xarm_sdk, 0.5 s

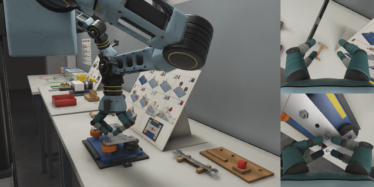R 230 -14 66, -5 -7 -100, 74 -67 1, 16, tips 19 -16 109, 19 16 109, -19 15 109, -19 -16 109. L 397 429 224, 43 20 -88, 42 -91 0, 56, tips 19 36 131, 19 -36 131, -19 -36 131, -19 36 131. Base. Camera -11 -735 353, 42 89 -19, 90 -43 0
right.set_servo_cartesian([230.5, -14.2, 66.3, 179.6, 4.9, 48.0])
right.set_gripper_position(122)
right.move_thumb(18.6, -16.4, 109.2)
right.move_index(18.6, 15.8, 109.3)
right.move_middle(-18.6, 15.4, 108.7)
right.move_ring(-18.6, -15.5, 108.7)
left.set_servo_cartesian([397.3, 429.3, 224.4, -179.9, -28.0, 25.1])
left.set_gripper_position(426)
left.move_thumb(18.6, 36.1, 130.8)
left.move_index(18.6, -36.0, 130.9)
left.move_middle(-18.6, -36.1, 131.0)
left.move_ring(-18.6, 36.2, 131.1)
base.move(0.0, 0.0, 0.0)

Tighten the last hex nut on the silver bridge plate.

right.set_servo_cartesian([253.3, -16.4, 66.2, 179.9, 4.9, 121.1])
right.set_gripper_position(123)
right.move_thumb(18.6, -16.7, 109.2)
right.move_index(18.6, 15.6, 109.2)
right.move_middle(-18.6, 15.5, 108.4)
right.move_ring(-18.6, -14.9, 108.1)
left.set_servo_cartesian([397.1, 429.4, 224.4, -179.9, -28.0, 25.1])
left.move_thumb(18.6, 36.5, 130.8)
left.move_index(18.6, -35.8, 130.8)
left.move_middle(-18.6, -35.9, 131.0)
left.move_ring(-18.6, 36.5, 131.2)
